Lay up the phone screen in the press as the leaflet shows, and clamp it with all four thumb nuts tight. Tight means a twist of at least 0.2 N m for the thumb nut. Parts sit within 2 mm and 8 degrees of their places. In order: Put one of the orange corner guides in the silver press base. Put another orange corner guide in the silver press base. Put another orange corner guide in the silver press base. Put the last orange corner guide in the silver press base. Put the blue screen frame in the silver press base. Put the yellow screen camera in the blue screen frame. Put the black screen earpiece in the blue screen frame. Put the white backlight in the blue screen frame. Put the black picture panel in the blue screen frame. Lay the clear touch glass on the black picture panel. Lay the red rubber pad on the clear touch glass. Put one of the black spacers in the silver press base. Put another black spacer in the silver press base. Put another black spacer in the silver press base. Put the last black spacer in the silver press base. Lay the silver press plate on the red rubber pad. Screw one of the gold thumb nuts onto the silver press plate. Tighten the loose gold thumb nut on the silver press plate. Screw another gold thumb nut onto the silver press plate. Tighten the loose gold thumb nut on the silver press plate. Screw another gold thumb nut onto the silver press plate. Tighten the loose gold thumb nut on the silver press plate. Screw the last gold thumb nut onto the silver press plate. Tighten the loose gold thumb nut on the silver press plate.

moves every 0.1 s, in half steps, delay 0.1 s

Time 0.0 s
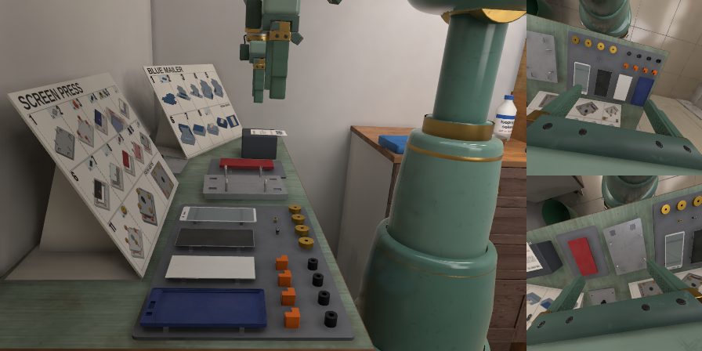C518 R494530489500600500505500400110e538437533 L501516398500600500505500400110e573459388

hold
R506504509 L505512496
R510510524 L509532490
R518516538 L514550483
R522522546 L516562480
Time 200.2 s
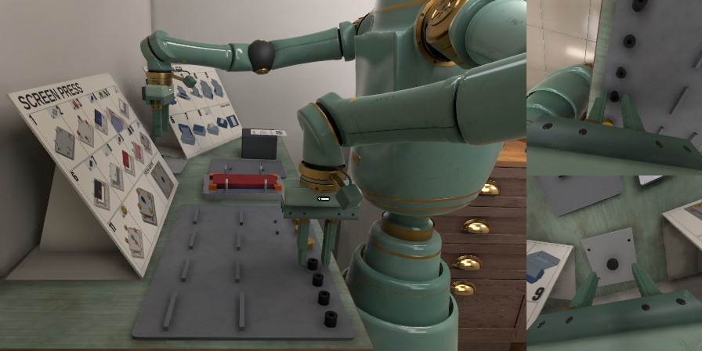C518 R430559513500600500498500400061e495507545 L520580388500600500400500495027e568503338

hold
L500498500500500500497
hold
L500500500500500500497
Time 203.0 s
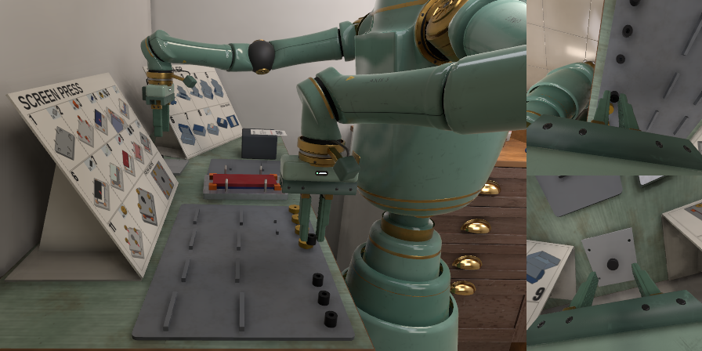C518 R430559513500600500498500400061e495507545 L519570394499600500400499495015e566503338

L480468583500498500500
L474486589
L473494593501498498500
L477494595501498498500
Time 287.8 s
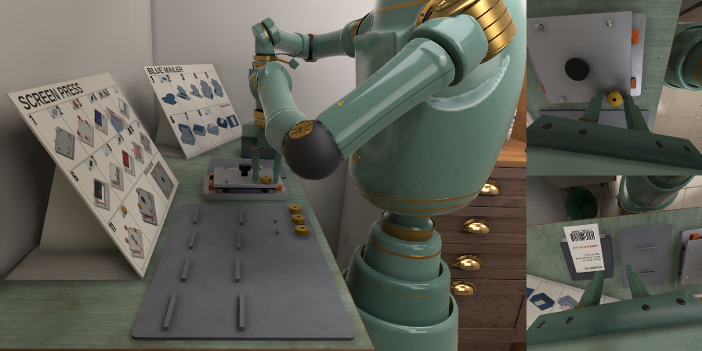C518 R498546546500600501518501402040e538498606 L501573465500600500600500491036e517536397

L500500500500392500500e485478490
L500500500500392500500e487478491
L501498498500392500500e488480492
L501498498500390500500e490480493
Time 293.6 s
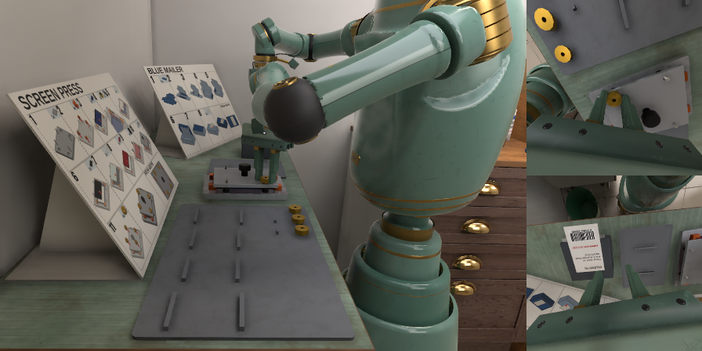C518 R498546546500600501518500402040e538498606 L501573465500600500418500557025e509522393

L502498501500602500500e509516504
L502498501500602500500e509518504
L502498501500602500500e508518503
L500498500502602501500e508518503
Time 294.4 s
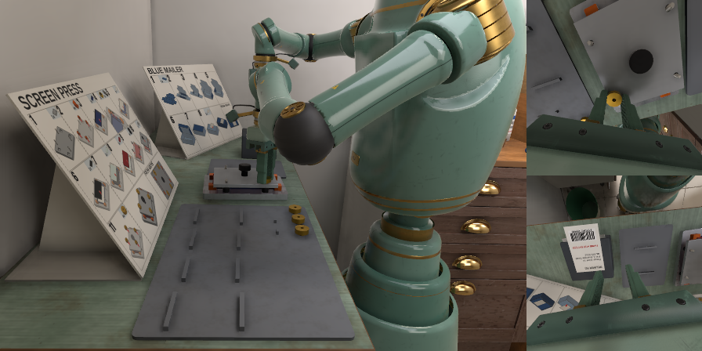C518 R498546546500600501518500402040e538498606 L501573465500600500556500583025e514530395

L501498498500602500500e511520505
L502498497500602500500e511520505
L502498497500602500500e513520506
L502500497500600500500
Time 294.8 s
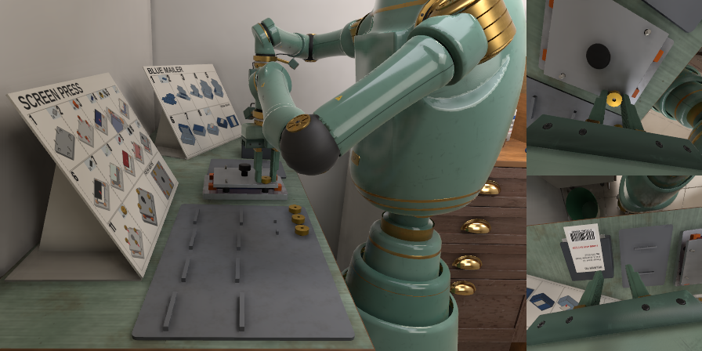C518 R498547546500600501518500402040e538498606 L501573465500600500598500520025e516535396

L501500498500584500500
L501500498500562500500
L501500498500532500500
L501500498500510500500
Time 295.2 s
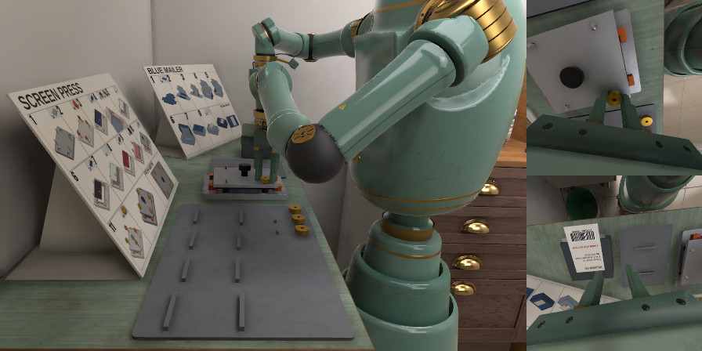C518 R498546546500600501518500402040e538498606 L501573465500600500591500459025e519538397

hold
hold
L501500498500500500511
hold
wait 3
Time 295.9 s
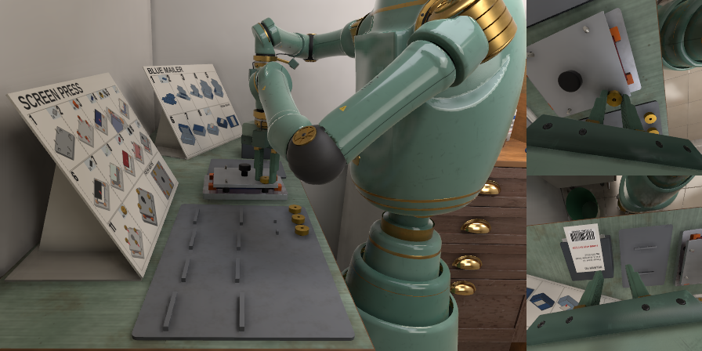C518 R498546546500600501518500402040e538498606 L501573465500600500589500454025e519539397

hold
hold
hold
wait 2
L499500502500484500500
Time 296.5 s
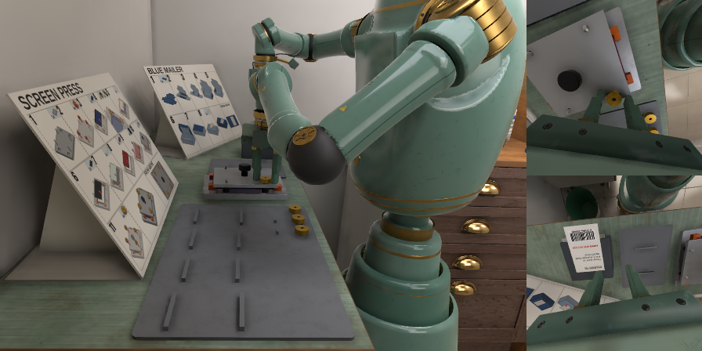C518 R498546546500600501518500402040e538498606 L501573465500600500589500454036e519539397

L501500503500458500500
L502500501500430500500e492488497
L501498498500408500500e490484493
L500498500500396500500e487480491
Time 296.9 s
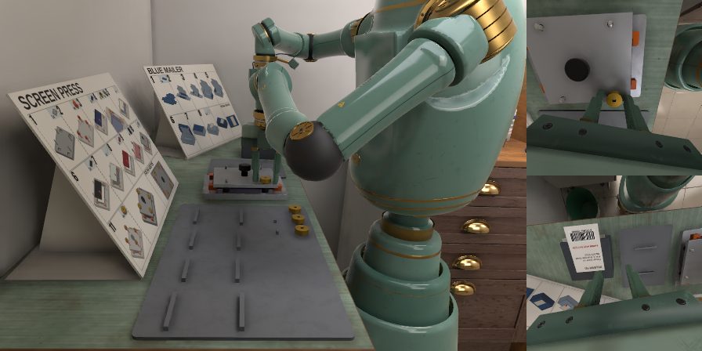C518 R498546546500600501518501402040e538498606 L501574465500600500600500492036e518537397

L500500500500392500500e486480493
L500500500500392500500e487480494
L500500500500392500500e487478494
L500498500500392500500e489480495
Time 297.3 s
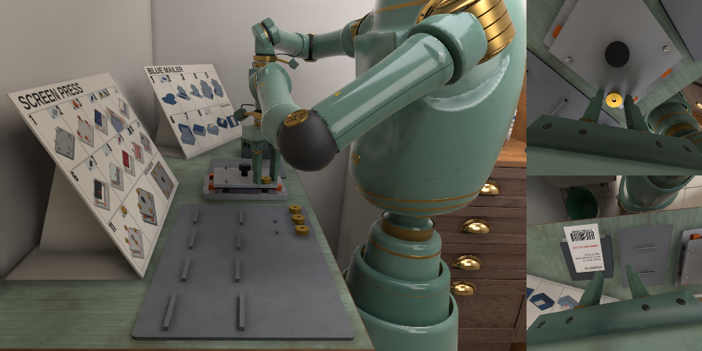C518 R498546546500600501518501402040e538498606 L501574465500600500575500567036e515533395

L500498500500390500500e489480495
L501500498500390500500e489480495
L501500498500392500500e490480493
L501498498500392500500e489480495
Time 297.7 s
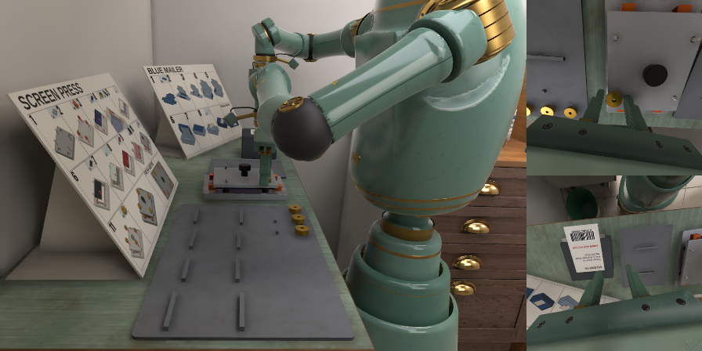C518 R498546546500600501518500402040e538498606 L501574465500600500501500600036e513528394

L501498498500392500500e491480496
L500498500500392500500e491480496
L501498498500392500500e489480498
L501498498500390500500e489480498
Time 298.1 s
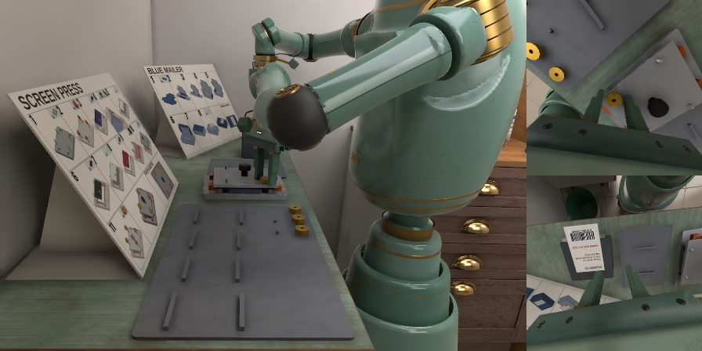C518 R498546546500600501518500402040e538498606 L501574465500600500427500569036e510524393

L502498501500392500500e491482499
L502498501500392500500e493482500
L502500501500392500500e493482500
L500500500501392498500e493482500
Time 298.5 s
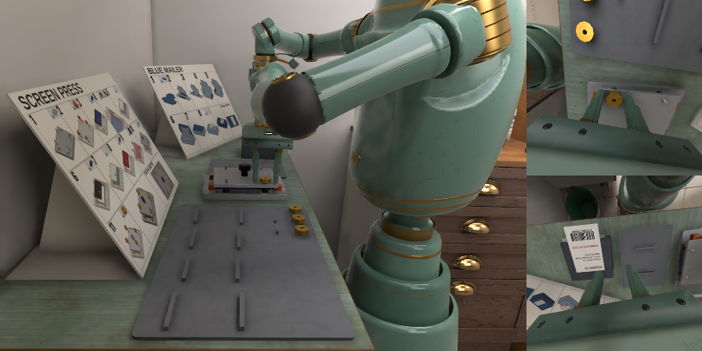C518 R498546546500600501518501402040e538498606 L501573465499600500400499493036e508520393

L500498500501390498500e491482499
L501498498500392500500e493482500
L503500499500392500500e493482500
L502500501500392500500e494482501
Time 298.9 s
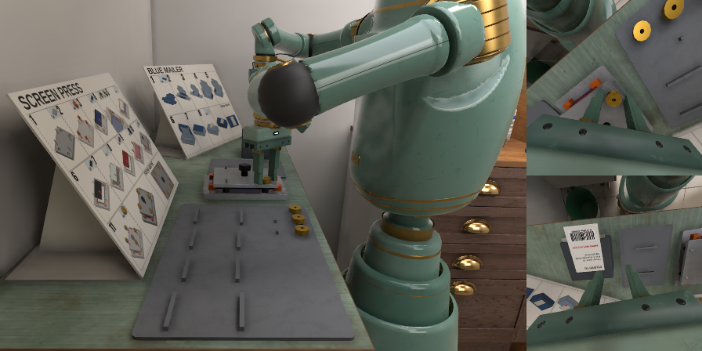C518 R498546546500600501518501402040e538498606 L501573465500600500437500422036e507516392

L500500500500390500500e494482501
L500500500500390500500e494482501
L500498500500392500500e493482500
L501496498500402500500e494484498
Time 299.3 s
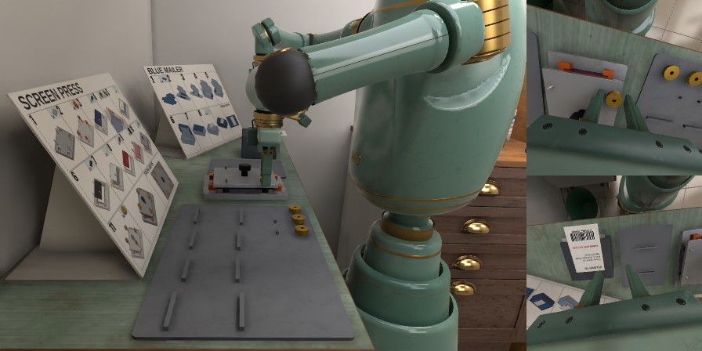C518 R498546546500600501518500402040e538498606 L501574465500600499515499401036e505512393

L501498498500420500500
L500500500500446500500
L502500501500474500500
L502498501
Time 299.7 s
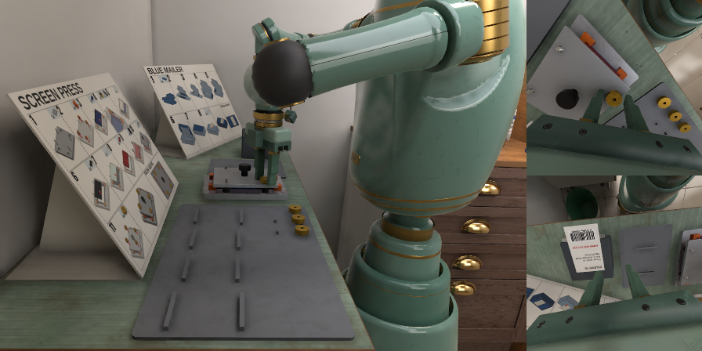C518 R498546546500600501518501402040e538498606 L501574465500600499562499422036e504509393

hold
L500498500502502501496
hold
L500500500500500500496
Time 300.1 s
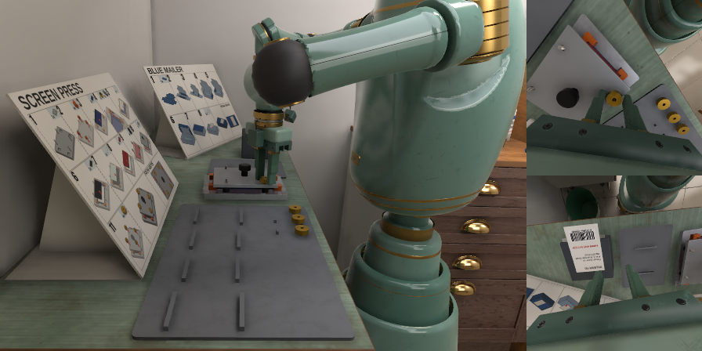C518 R498546546500600501518500402040e538498606 L501573465500600500563500422032e504509393

hold
L500500500500500500496
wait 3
L500498500500500500496
hold
hold
L502498501500520500500
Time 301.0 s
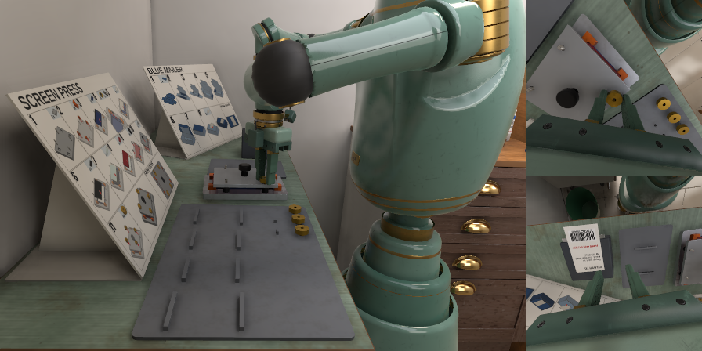C518 R498546546500600501518501402040e538498606 L501574465500600500563500422026e504509393

L502498501500542500500
L502498501500562500500
L503498499500576500500
L503498499500582500500e506518499
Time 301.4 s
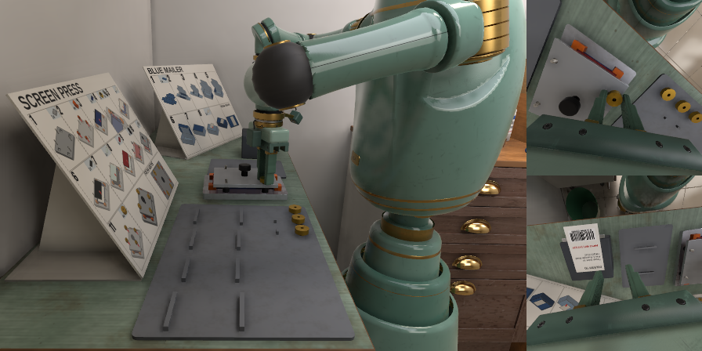C518 R498546546500600501518501402040e538498606 L501574465500600500539500408026e505510393

L502498501500584500500e507520500
L503498499500584500500e506516499
L503498499500582500500e506512499
L503498499500568500500e504510501
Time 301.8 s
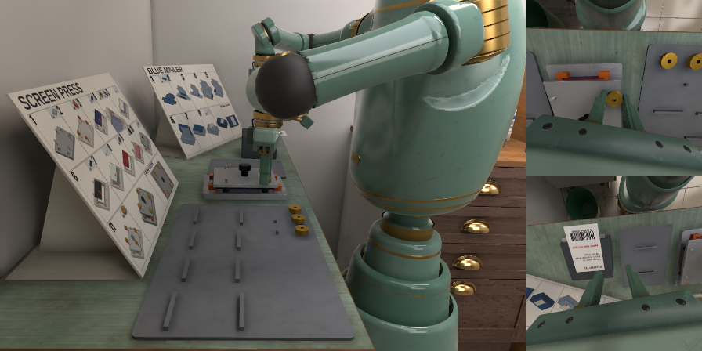C518 R498546546500600501518501402040e538498606 L501574465500600500477500403026e506513393

L501498498500550500500
L501498498500528500500
hold
hold
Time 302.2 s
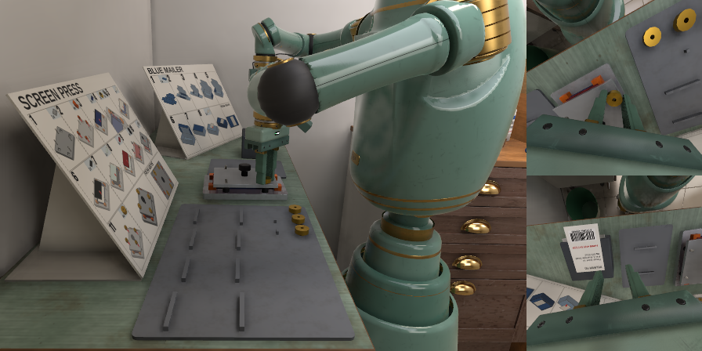C518 R498546546500600501518500402040e538498606 L501574465500600500441500419026e507515392

L500498500500514500500
L500496500500532500500
L500496500500548500500
L500496500500560500500
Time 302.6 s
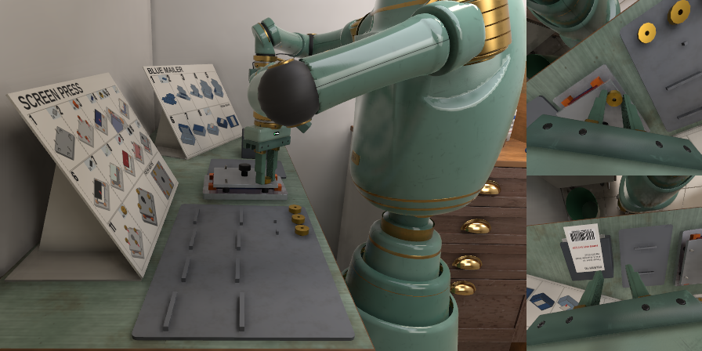C518 R498546546500600501518500402040e538498606 L501574465500600500432500427026e507515392

L500496500500566500500e504514501
L501498498500566500500e506516502
L501498498500556500500
L501500498500540500500
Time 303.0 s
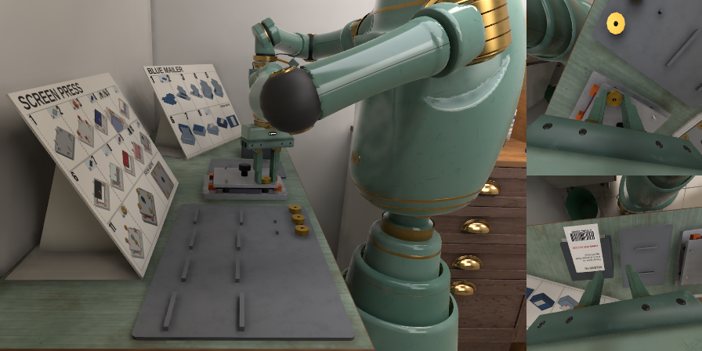C518 R498546546500600501518500402040e538498606 L501574465500600500406500466026e508518393

L500500500500520500506
L500500500500506500506
L500500500499502502506
hold
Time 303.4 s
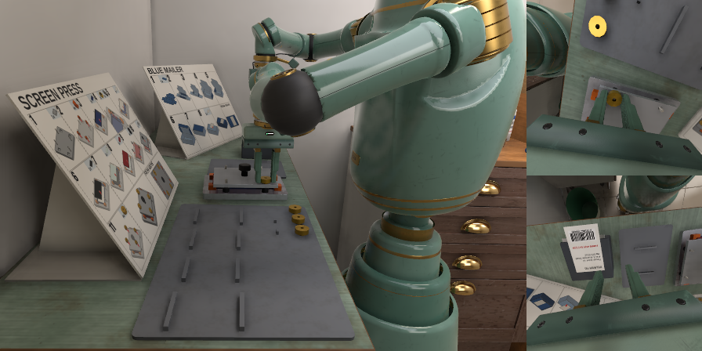C518 R498546546500600501518501402040e538498606 L501573465500600500401500484025e508519392

L500500500500500500500
hold
hold
L500500500500518500500
L500500500500540500500
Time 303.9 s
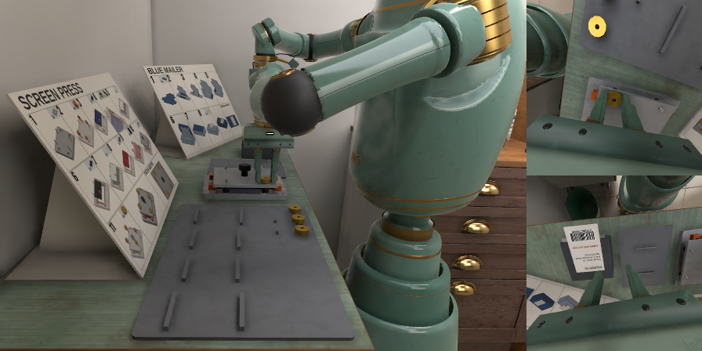C518 R498546546500600501518501402040e538498606 L501573465500600500401500486025e508518393

L500500500500558500500
L502500501500572500500e509518501
L502500501500580500500
L502500501500580500500
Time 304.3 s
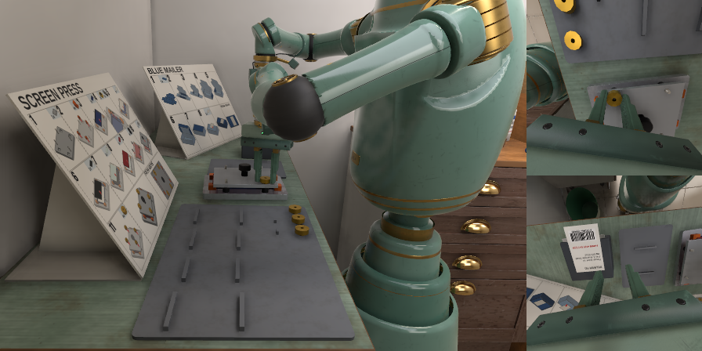C518 R498546546500600501518500402040e538498606 L501573465500600500405500532025e509521393

L500500500500566500500
L502498501502550501506
L500498500502528501500
L500498500500510500500
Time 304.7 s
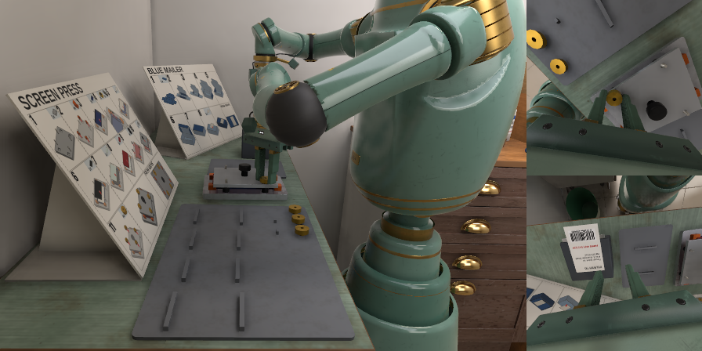C518 R498546546500600501518500402040e538498606 L501574465500600500428500570027e510523393

hold
L500498500500500500506
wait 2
L500498500500518500500
L500498500500540500500
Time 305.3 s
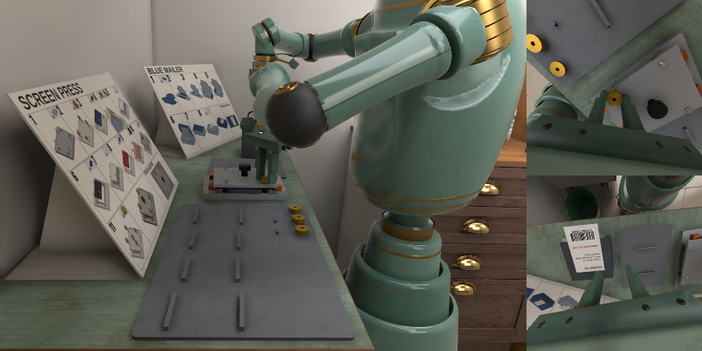C518 R498546546500600501518501402040e538498606 L501573465500600500429500571026e510523393

L500498500500558500500e506516502
L500498500500572500500
L500500500502578501506
L500500500502578501500
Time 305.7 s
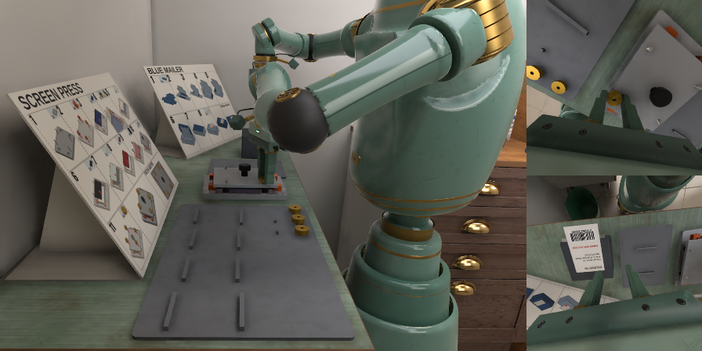C518 R498546546500600501518501402040e538498606 L501573465501600500463500593026e511525393

L500500500500566500506
L500500500499550502500e507512504
L500500500500528500500
L502500501500510500506
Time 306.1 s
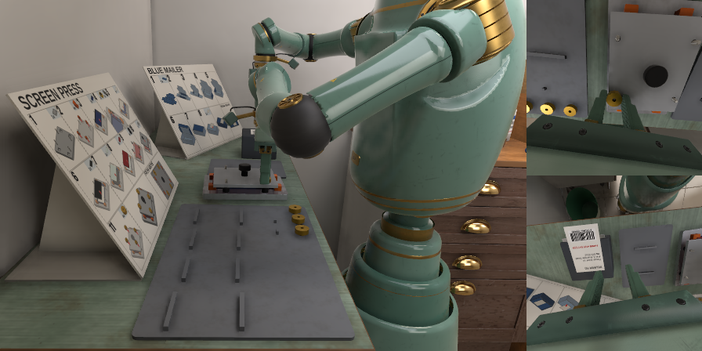C518 R498546546500600501518500402040e538498606 L501573465500600500512500599026e512528394

L500500500500500500506
hold
L500500500500500500506
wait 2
L503500499500518500500
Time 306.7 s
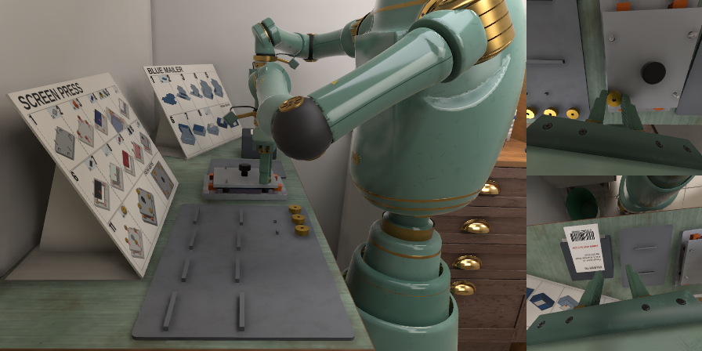C518 R498546546500600501518501402040e538498606 L501573465501600500516500599025e512528394

L503500499500538500500
L502500501500558500500
L499500502502572501506
L499498502502580501500e511520505
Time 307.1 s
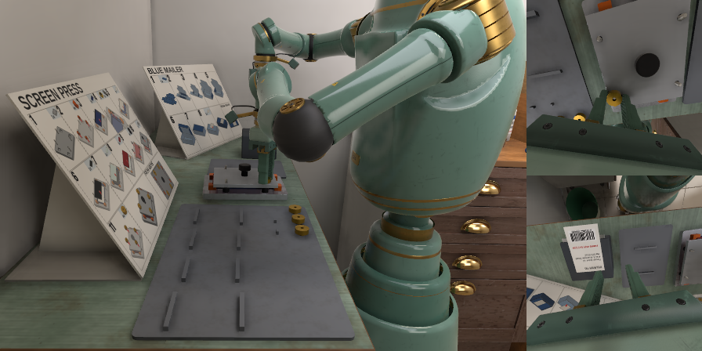C518 R498546546500600501518501402040e538498606 L501573465500600500541500591026e513529394

L502498501500580500506e513522506
L503500499500566500500
L503500499500548500500
L503500499500526500506
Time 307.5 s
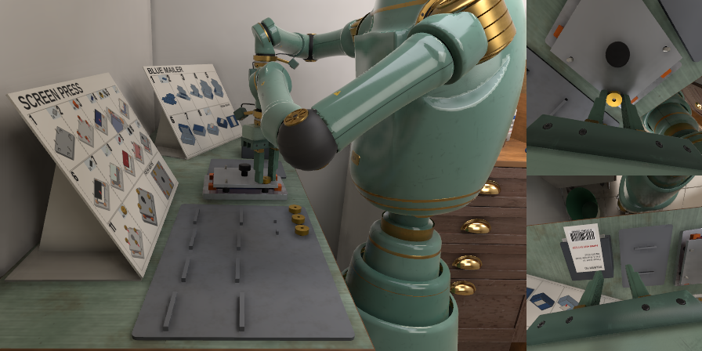C518 R498546546500600501518501402040e538498606 L501573465500600500583500555026e515533395

L502500501500508500506
hold
L502500501500502500506
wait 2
L502500501501518498500
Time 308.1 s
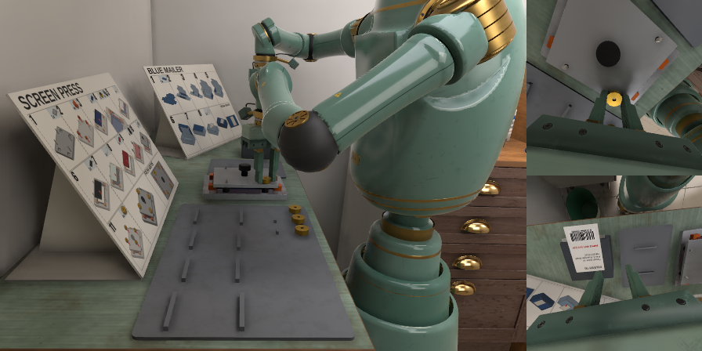C518 R498546546500600501518501402040e538498606 L501573465500600500589500546025e515533395

L502500501501540498500
L502500501500562500500
L503500499500576500500e513520506
L503500499500580500506e516522508
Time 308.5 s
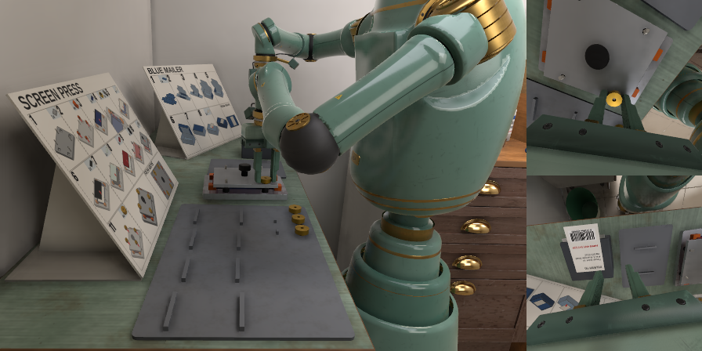C518 R498546546500600501518500402040e538498606 L501573465500600500598500520027e516534396

L502500501500578500500e513520509
L502500501500566500500
L500500500500548500506
L499500497500526500500
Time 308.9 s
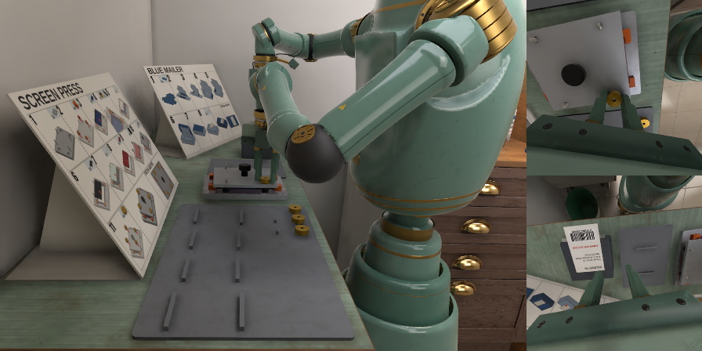C518 R498546546500600501518500402040e538498606 L501573465500600500594500465026e519538398

hold
L498500499500502500500
hold
hold
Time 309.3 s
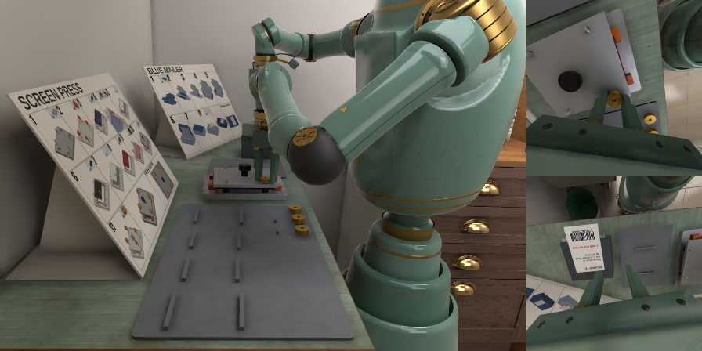C518 R498546546500600501518501402040e538498606 L501573465500600500589500455026e519539398

hold
L498500499500500500492
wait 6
L498500499499504502500
L500500500499506502500
L498500499499508502500
L498500499500508500500
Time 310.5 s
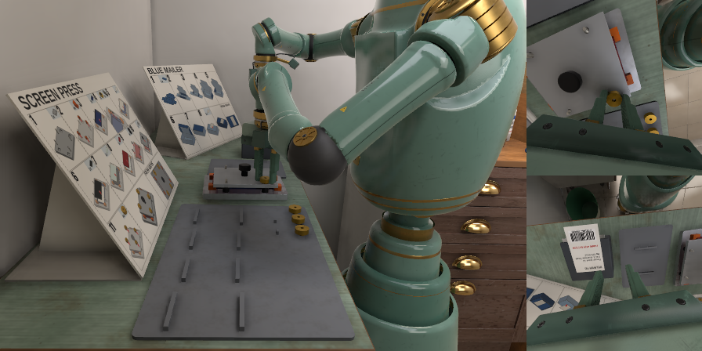C518 R498546546500600501518500402040e538498606 L501573465500600500589500453025e519539398

L498500499500506500500
hold
hold
L498500499500506500500
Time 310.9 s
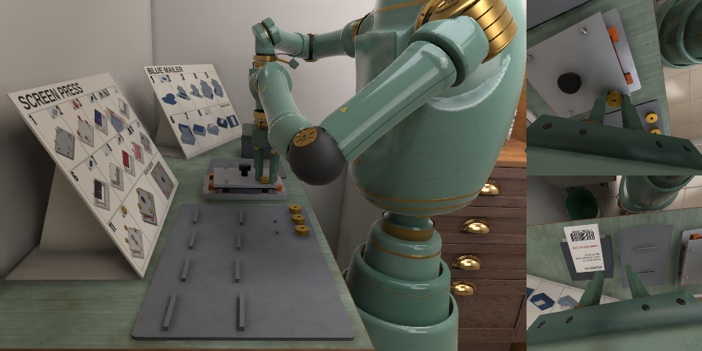C518 R498546546500600501518501402040e538498606 L501573465500600500587500451025e519539398

L498500499500510500500
L498500499499512502500
L498500499499512502500
hold
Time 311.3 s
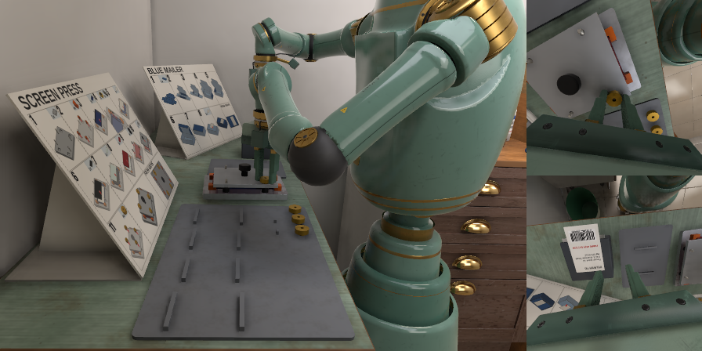C518 R498546546500600501518501402040e538498606 L501573465500600500585500447026e520539398

hold
L500500500500502500514
L500500500500502500510
hold
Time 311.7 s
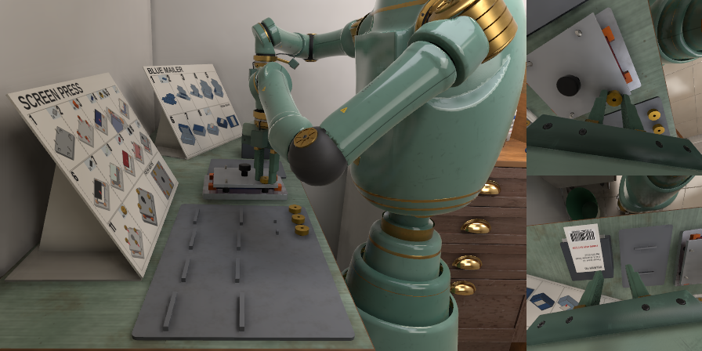C518 R498546546500600501518501402040e538498606 L501573465500600500583500445038e520539398

hold
hold
hold
L500490500500492500500
L499480502500482500500
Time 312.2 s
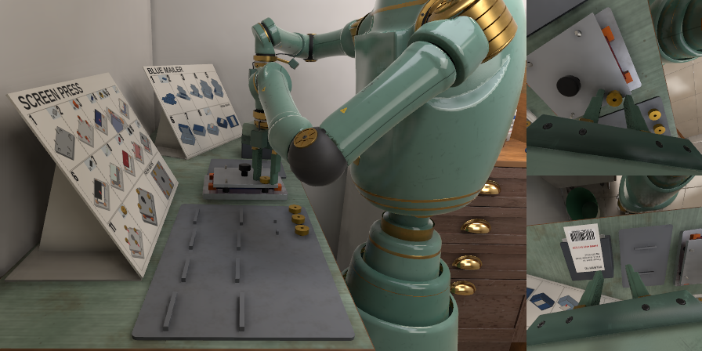C518 R498546546500600501518500402040e538498606 L501573465500600500583500444036e520539398

L501474503500472500500
L502472501500466500500
L504476493500464500500
L508484488500464500500
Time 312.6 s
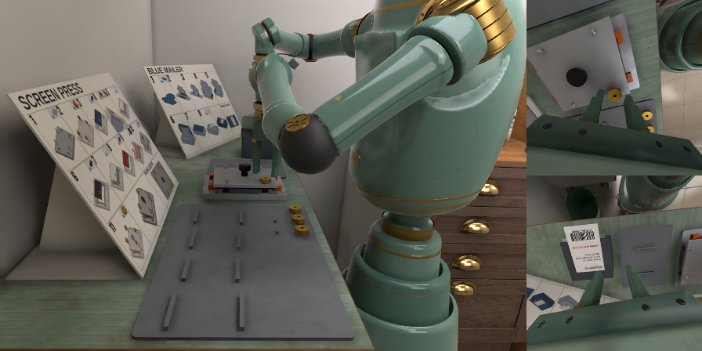C518 R498546546500600501518501402040e538498606 L501569465500600500592500461036e515533397

L510492482500464500500e499490480
L508496477500462500500
L508500474500462500500
L508500474500464500500
